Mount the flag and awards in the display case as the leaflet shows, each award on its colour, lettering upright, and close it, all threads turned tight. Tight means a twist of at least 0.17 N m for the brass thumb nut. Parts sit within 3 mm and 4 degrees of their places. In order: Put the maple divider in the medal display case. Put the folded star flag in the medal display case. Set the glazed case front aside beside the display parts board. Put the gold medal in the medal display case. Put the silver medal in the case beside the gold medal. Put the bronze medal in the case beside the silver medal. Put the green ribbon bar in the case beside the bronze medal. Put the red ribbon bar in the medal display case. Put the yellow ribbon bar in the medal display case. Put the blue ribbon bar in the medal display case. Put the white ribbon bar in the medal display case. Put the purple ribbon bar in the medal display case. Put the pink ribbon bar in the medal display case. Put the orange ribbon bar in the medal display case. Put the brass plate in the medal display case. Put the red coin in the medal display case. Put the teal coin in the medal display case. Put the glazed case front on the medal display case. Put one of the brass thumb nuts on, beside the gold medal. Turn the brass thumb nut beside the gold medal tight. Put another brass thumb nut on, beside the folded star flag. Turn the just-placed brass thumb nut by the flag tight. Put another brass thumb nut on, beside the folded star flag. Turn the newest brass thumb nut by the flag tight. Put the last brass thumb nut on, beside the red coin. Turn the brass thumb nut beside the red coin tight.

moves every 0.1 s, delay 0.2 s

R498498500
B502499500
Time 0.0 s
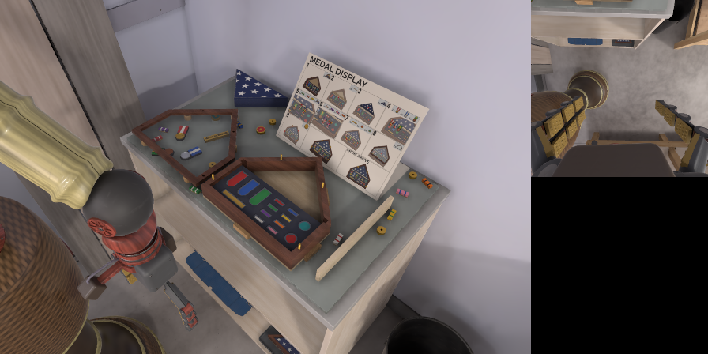C548 R452660322499600500576501435132e374526343

B507497500
B515494500
B522490500
B529487500
B535485500
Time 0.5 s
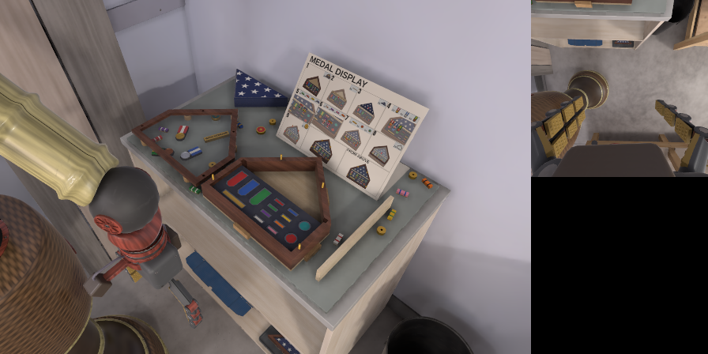C548 R455659323499600500576501435132e376526344

B541483500
B544481500
B547479500
B548479500
B548479500
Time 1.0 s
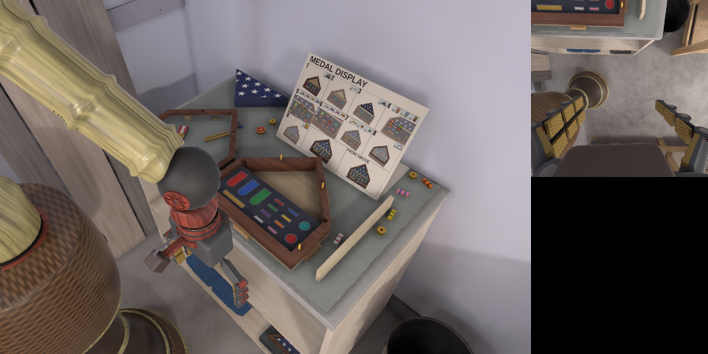C548 R475660333499600500576501435132e394526353

B546480500
B543481500
B539483500
B534485500
B528488500
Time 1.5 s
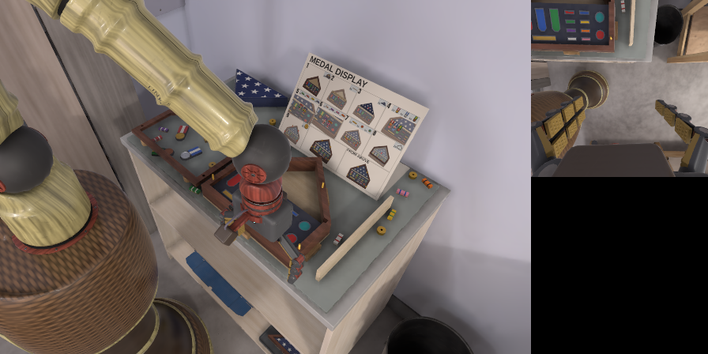C548 R498660344499600500576501435132e417526364

B521491500
B514494500
hold
hold
hold
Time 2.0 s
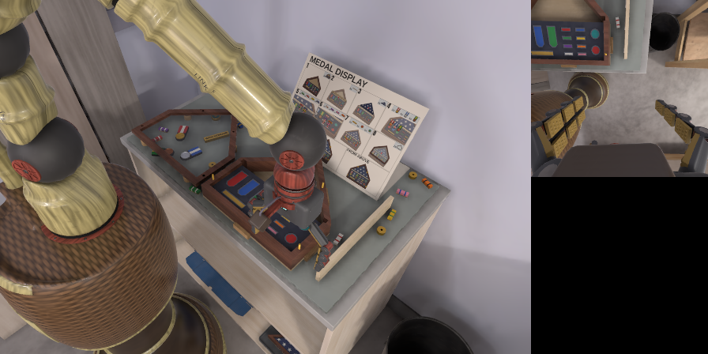C548 R509660349499600500576501435132e429526370

R499499500
hold
hold
hold
hold
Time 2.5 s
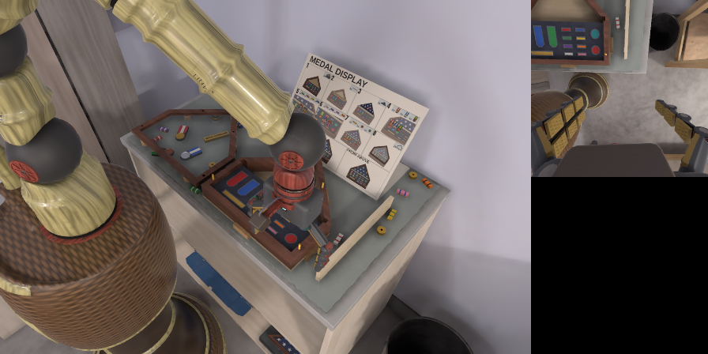C548 R508660349499600500576501435132e430526370

hold
R504501505
R511506511500501500460
R521515519500501500460
R528524525500502500460
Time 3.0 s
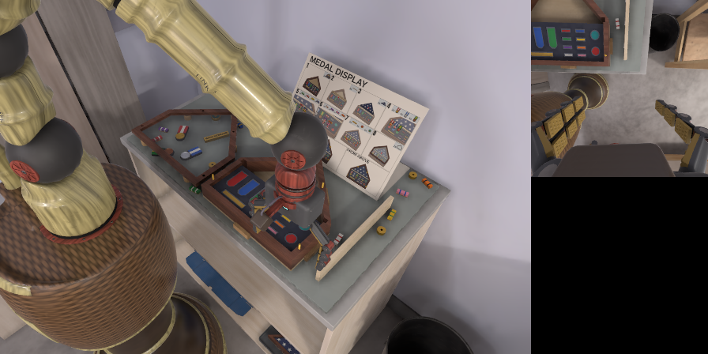C548 R510660350499600500576501435132e431527370

R535533531500502499500
R539539535500502499460
R540542537501502499460
R540542537501502498460
R536537533501502498460
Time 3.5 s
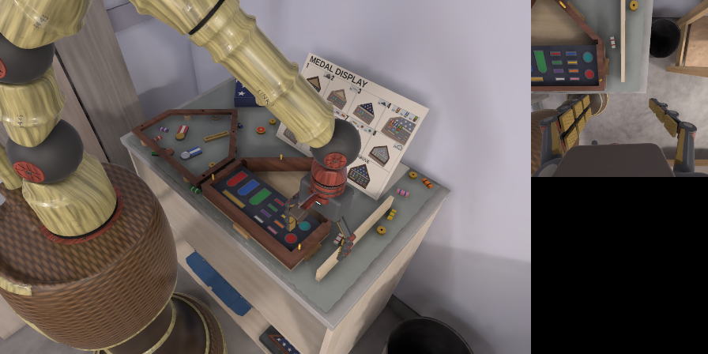C548 R527676364498600499573501432110e449536373

R531531528500501498460
R522522520500501498460
R514515513501501498460
R506506506501501498460
R501500501501500499467
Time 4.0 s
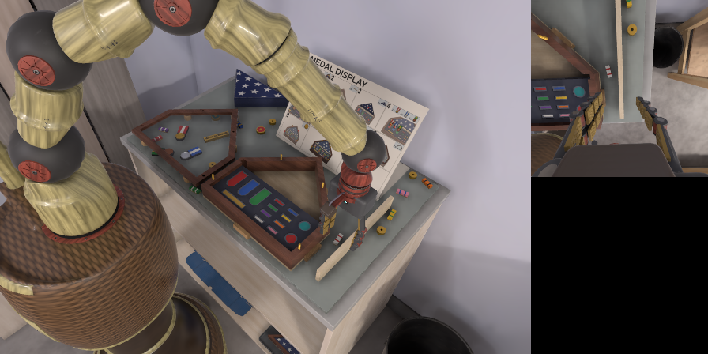C548 R544693378499600499571500430064e468551379

hold
R499498500
hold
hold
hold
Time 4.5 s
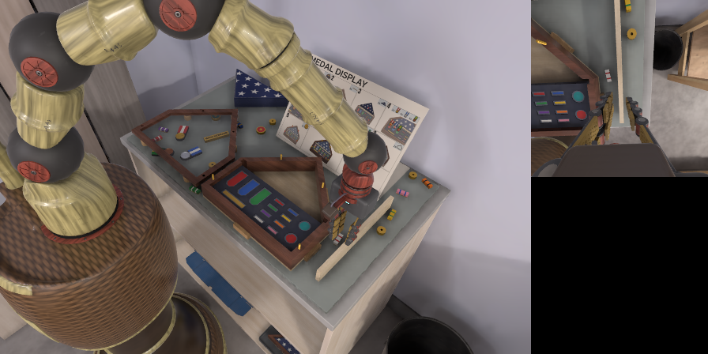C548 R545694379500600500571500430026e469553379

R498496499
hold
hold
R498498500
hold
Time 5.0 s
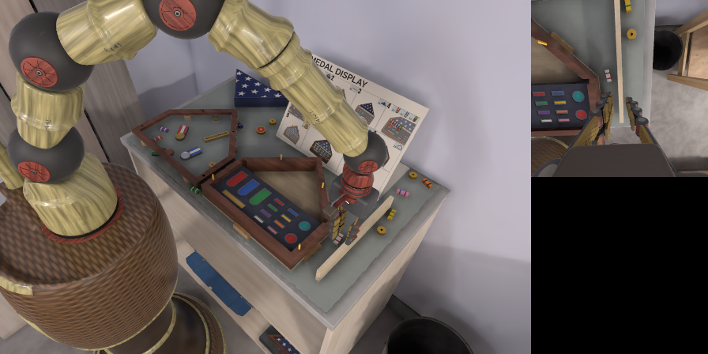C548 R545694379500600500571500430026e469553379

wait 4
R503501504
R508504509
R515509517
R521512522
R525515525
R524516524499501499500
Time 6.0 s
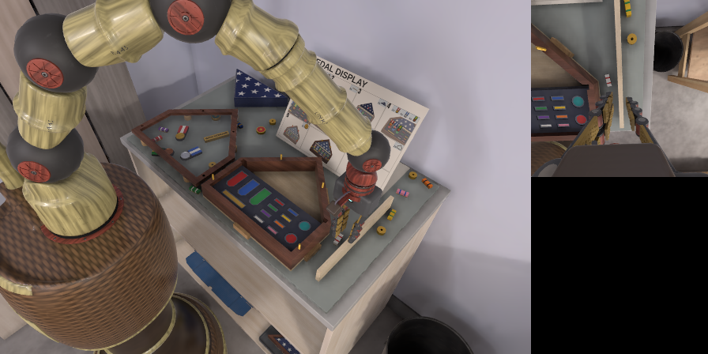C548 R548696382500600500571501430026e472555381

R518517520
R512516514
R505515507
R502513502
R499510500
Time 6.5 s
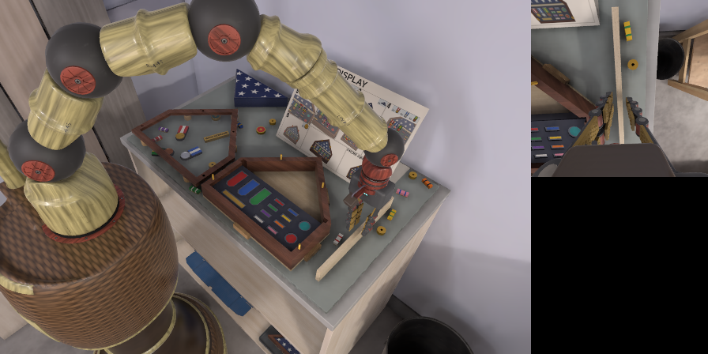C548 R559705393499600499571500429026e481567387

R498507499501500499474
R498503500
R498500500500500500500
R499498500
R499498500
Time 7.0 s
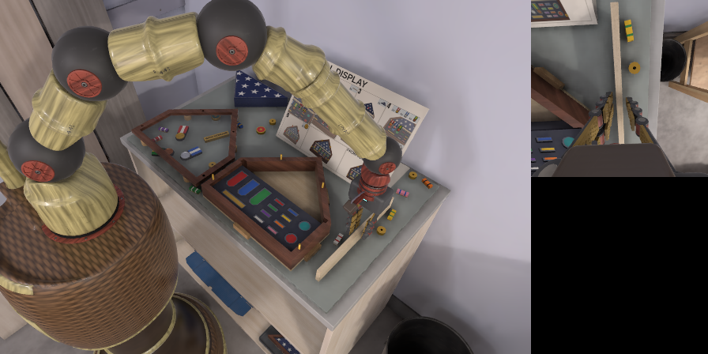C548 R560711393500600500571500429026e483570387

hold
hold
hold
R499497500
R499490500
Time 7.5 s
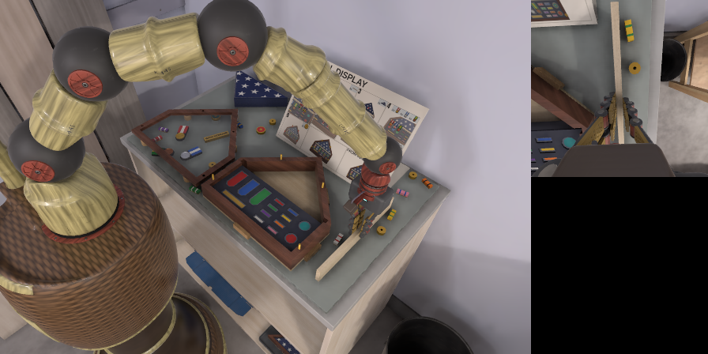C548 R560711393500600499571500429012e483570387

R498480500
R495465502
R488456506500498500500
R479453514500489500500
R468458521499479500500
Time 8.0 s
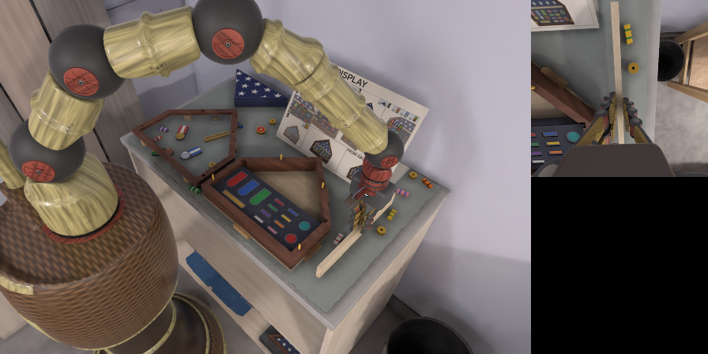C548 R560704394500600500571500429011e481566387

R461468526499472500500
R459476527499468501500
R458485527499467501500
R459489527499467501500
R459493527499467501500
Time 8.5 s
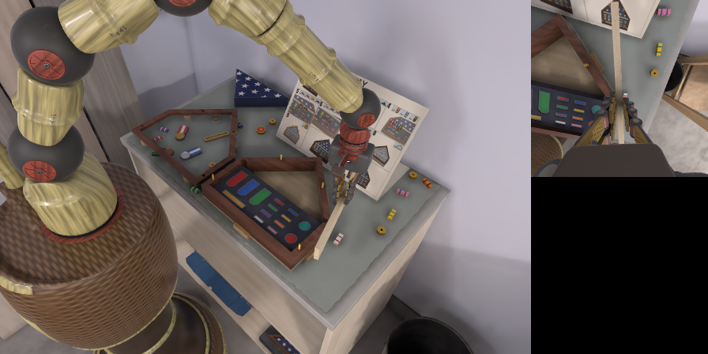C548 R545686404502600499591498459011e465549392

R460495526499466500500
R460498525499466500500
R461501525499467501500
R464503524499468501500
R466507522499468501500
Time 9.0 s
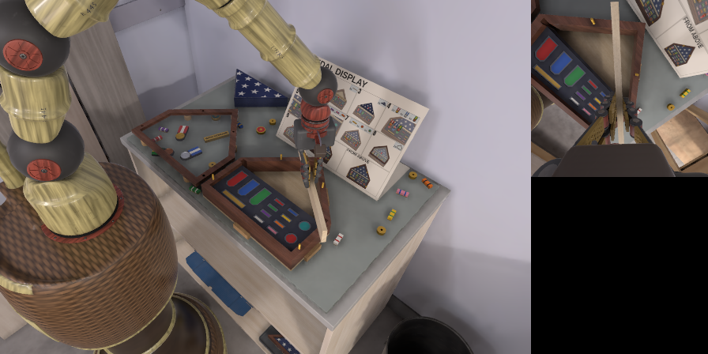C548 R527684416502600498599498511011e452541398

R471509518499470501500
R477511514499474501500
R485513508500483500500
R492513504500491500500
R497508501
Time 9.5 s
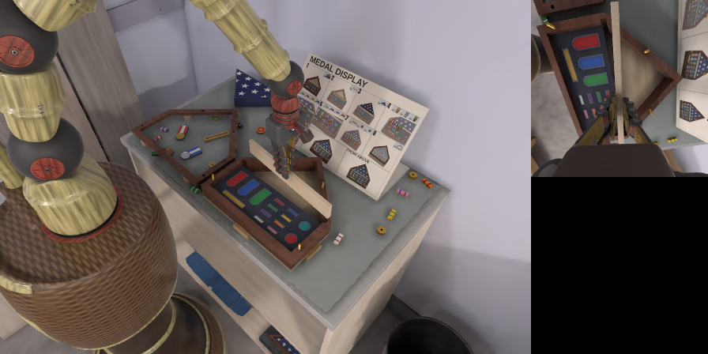C548 R510688428503600496576500565011e447539404

hold
hold
hold
hold
hold
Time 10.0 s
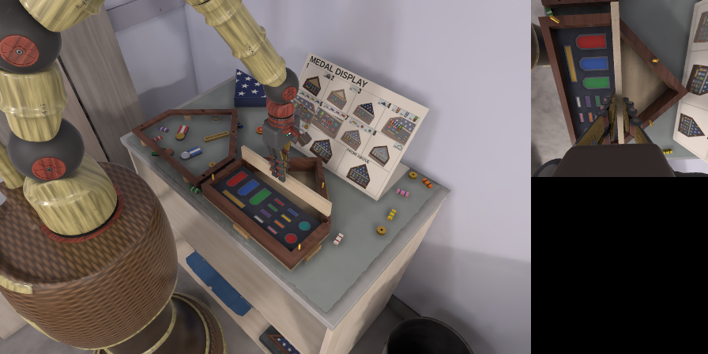C548 R508693429503600497571501571011e448541405

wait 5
R498499499
R497501498
R497503498
R497504498501499501500
R497503498
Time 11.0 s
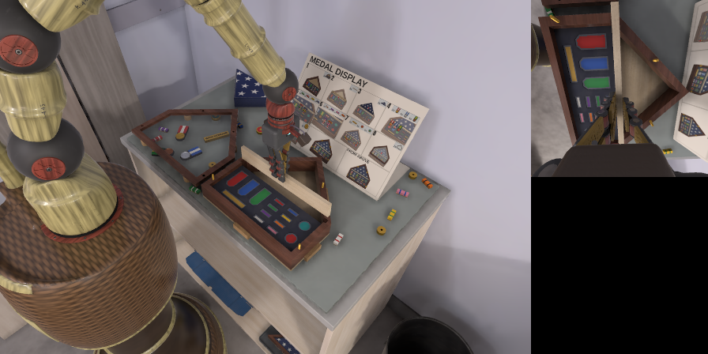C548 R508693429503600497571500571011e448541405

R498503498
R499503499
R499504500
R499504500
R497503501
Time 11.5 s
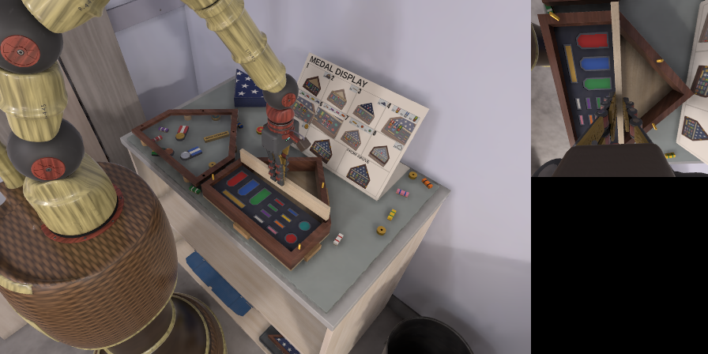C548 R508696428502600498570501571011e450543405

R497501501
R497501501
R498502500
R499504499501500501500
R499504499
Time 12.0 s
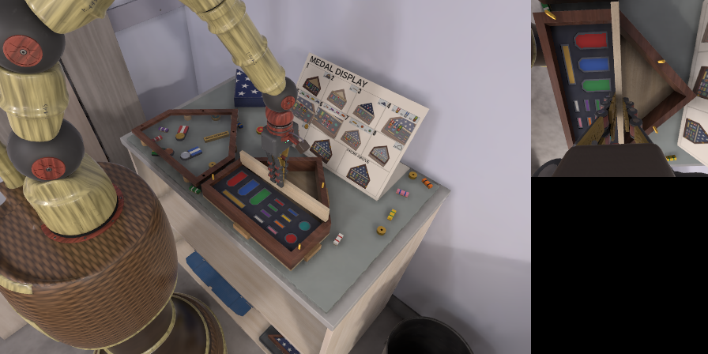C548 R507698429502600498570500571011e451544406

R500504499501500501500
R499504499501500501500
R499504499
R498504499
R499504499
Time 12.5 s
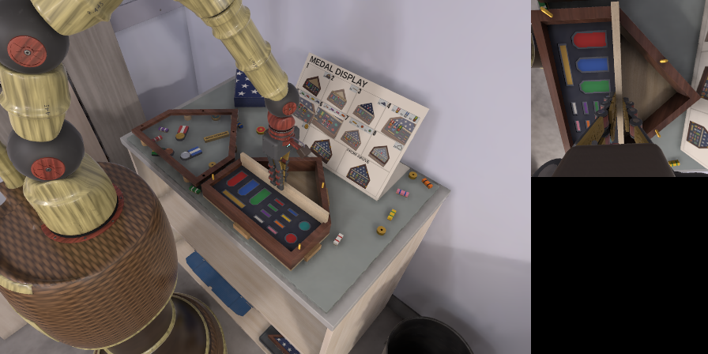C548 R508701429500600499570501571011e453546406

R499504499
R499504499
R498504500
R498504500
R498504499
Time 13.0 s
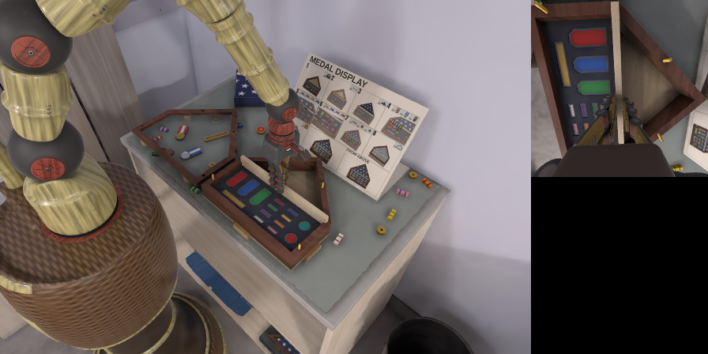C548 R508704428500600500570501571011e455548406

R499504499
R499505499
R498505500
R498504500
R498503499
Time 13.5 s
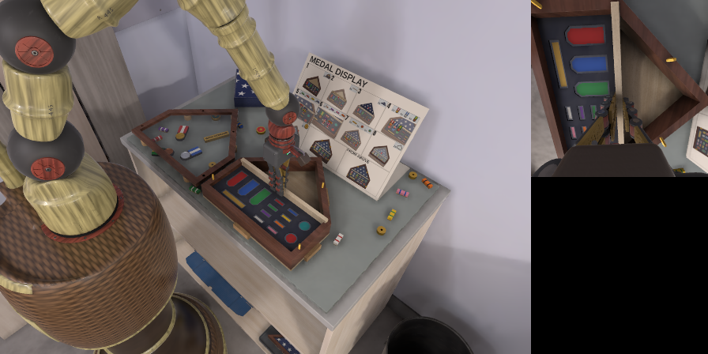C548 R508707428500600500570501571011e457550407

R499498500
hold
hold
hold
hold
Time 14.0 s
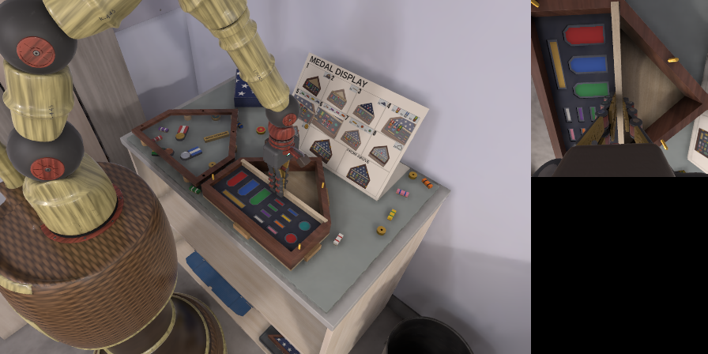C548 R508708429499600499570501571011e457551407

hold
R498497499
R498493499
R499488499
R499481499
R499477500
R499475500
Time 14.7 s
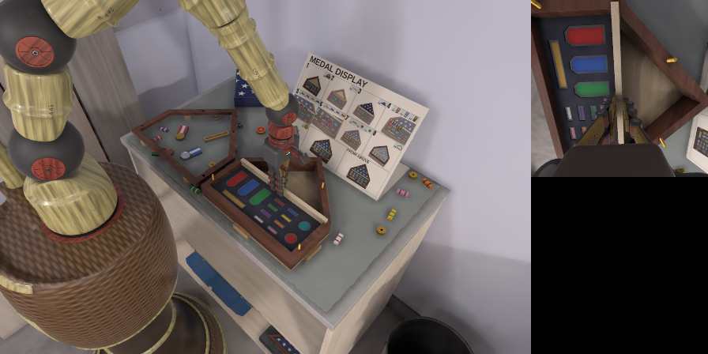C548 R508706428500600500570501571011e456549407

R499476500500500500500
R499480500
R499484500
R498491500
R499495500
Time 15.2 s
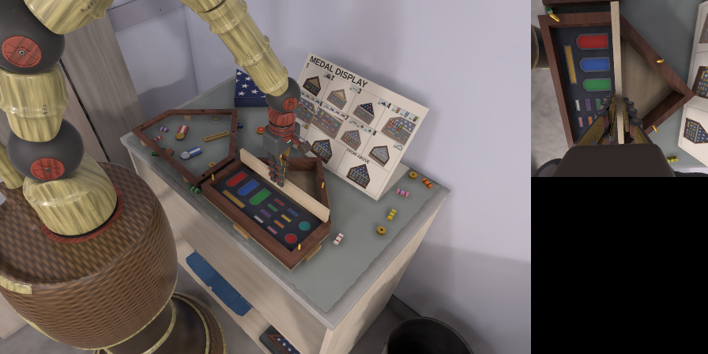C548 R508696428500600500570500571011e450543404

hold
hold
hold
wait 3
R499499500499500500500
R499500501497500499500
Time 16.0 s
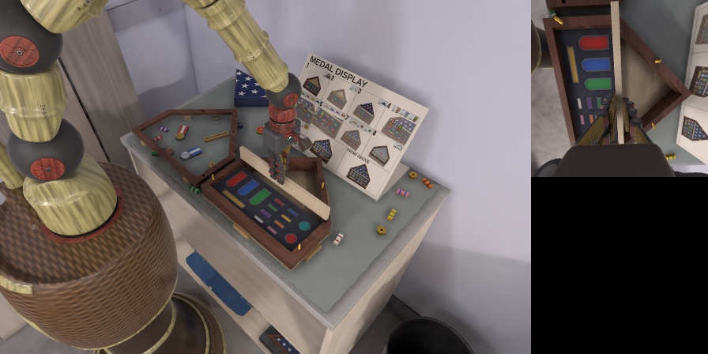C548 R508694428499600500570501571011e449542404

R499502501496500498500
R498503501
R498503500
R498503500
R498504499
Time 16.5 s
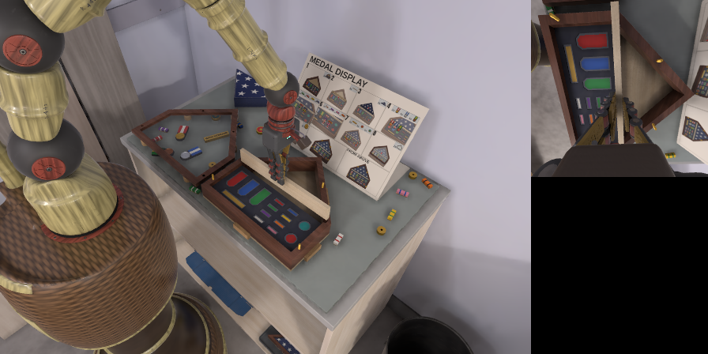C548 R508696429501600496570502571011e450543406

R498504500
R497502501
R497501501501500500500
R498502500501500501500
R498503499
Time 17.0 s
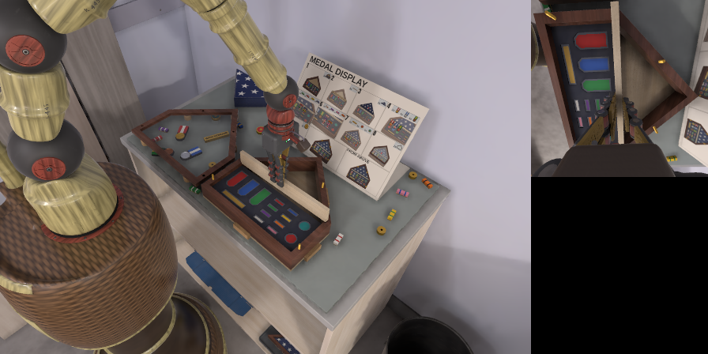C548 R507698429501600496570502571011e451544406

R499504500501500501500
R499504500501500501500
R499505499501500501500
R498505499
R498504499
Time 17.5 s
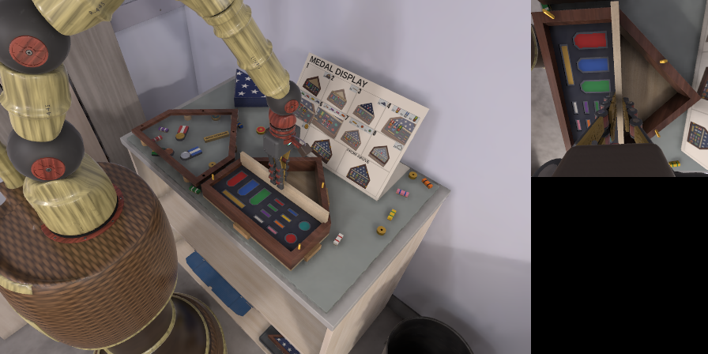C548 R508700429498600498570503571011e453546406

R499503500
R499504500501500500500
R499504500
R499504499
R499504499
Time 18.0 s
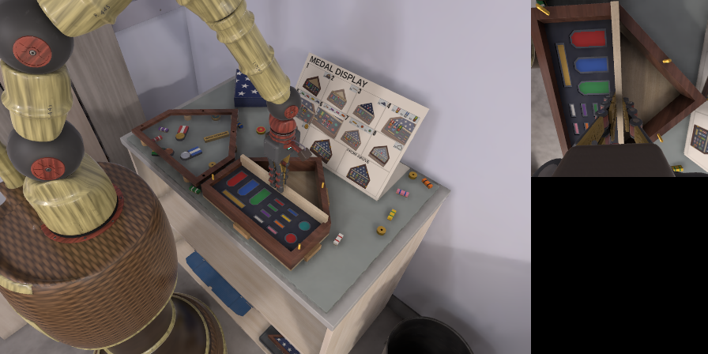C548 R508704429498600499570502571011e455548407

R499504500
R498504500500500500500
R498504500
R498504499
R499504500
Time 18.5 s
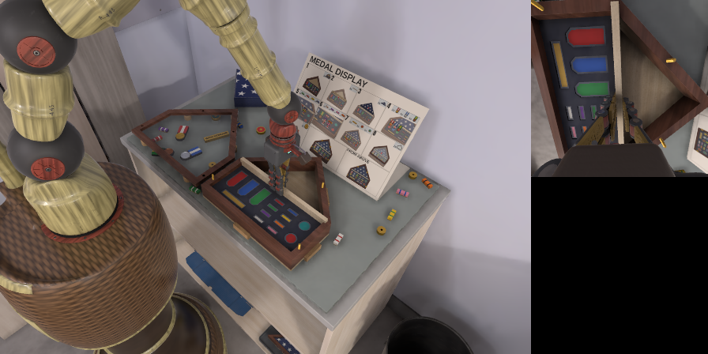C548 R508707429498600499570502571011e457550407

R499504500
R498503500
R498498500
hold
hold
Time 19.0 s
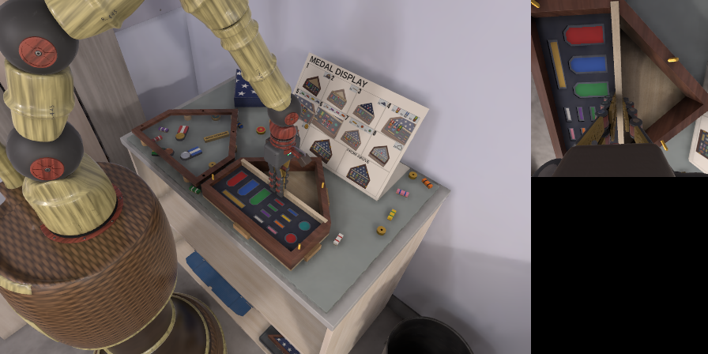C548 R508708429498600498570502571011e458551408

hold
hold
hold
R498493499
R499488499
R499481500
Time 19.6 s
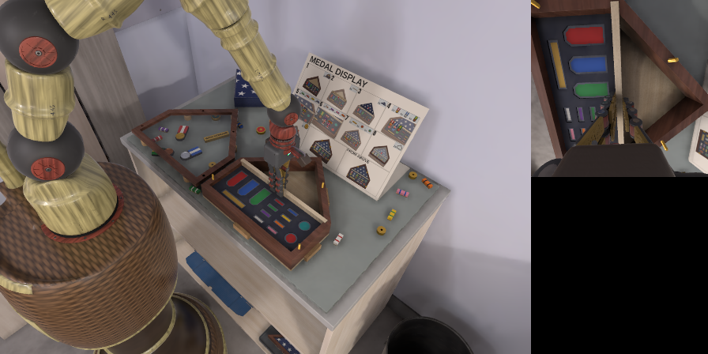C548 R508708429498600499570502571011e458551408

R499477500
R499474500
R499475500
R499480500
R499485500
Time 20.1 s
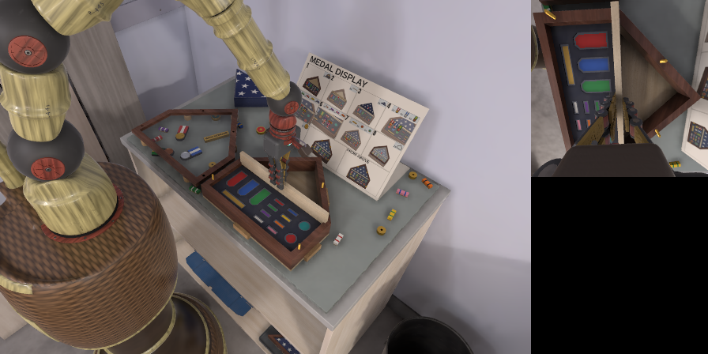C548 R508699429498600499570502571011e453546406

R499490500
R499495500
hold
hold
hold
hold
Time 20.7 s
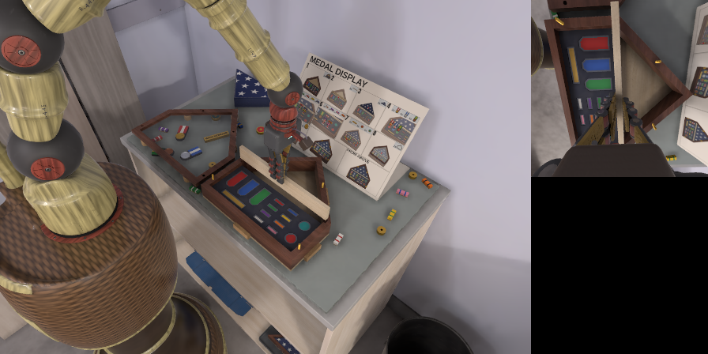C548 R508694429498600499570502571011e450542404

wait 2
R498499500499500499500
R498500500497500498500
R498501500497500497500
R499502500498500498500
R499503500
R499504500
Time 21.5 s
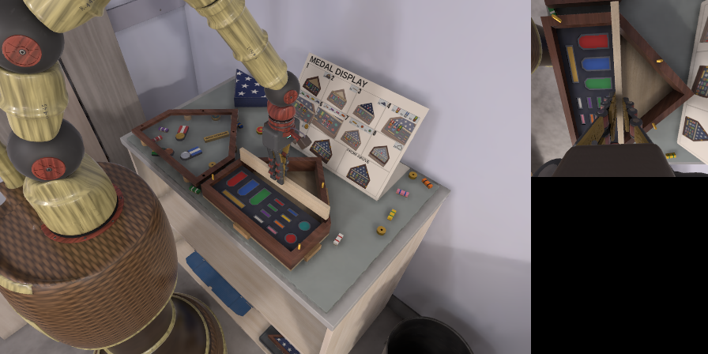C548 R507695429501600496570503571011e450543405

R499504500
R498503500
R497501501
R497501501
R498502500501500500500
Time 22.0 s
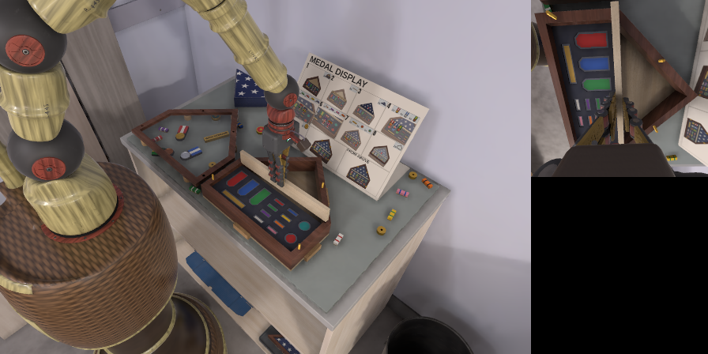C548 R508697429501600495570503571011e451544406

R498504499501500501500
R499505499501500501500
R499504499501500501500
R499504499501500501500
R499504499
